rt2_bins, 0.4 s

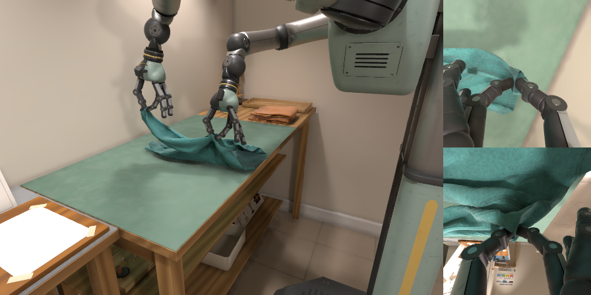R 448 71 934, 1 53 -85, -99 -12 -8, 0, tips 0 -13 145, 23 87 141, 0 4 147, -23 78 145. L 679 125 1015, 21 14 -97, 95 21 23, 0, tips 0 6 145, 23 -78 145, 0 -10 147, -23 -78 145. Base. Camera 36 769 1207, 46 -81 -36, -87 -49 -1

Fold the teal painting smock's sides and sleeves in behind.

0 128 128 128 129 128 127 255 128 128 128 128 128 128 128 128 128 128 128 128 128 127 128 128 127 127 255 128 128 128 128 128 128 128 128 128 128 128 128 128 128 128
